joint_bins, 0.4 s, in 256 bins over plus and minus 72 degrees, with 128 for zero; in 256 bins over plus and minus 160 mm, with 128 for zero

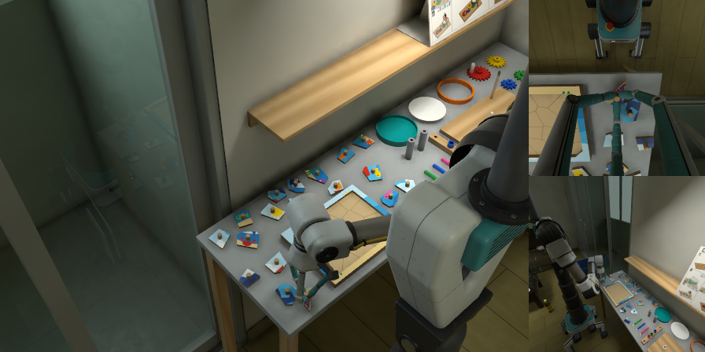R joints 15 22 -66 112 22 -98 10, 331 -17 22, 0 0 -100, 51 86 0, 9, tips 0 -10 200, 10 5 200, -10 5 200. Torso joints 519. Base. Camera -224 515 1262, 54 -41 -73, -64 -77 -4

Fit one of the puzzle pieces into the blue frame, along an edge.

128 129 132 137 130 119 132 0 128 134 124 119 123 123 137 123 123 128 128 128 128
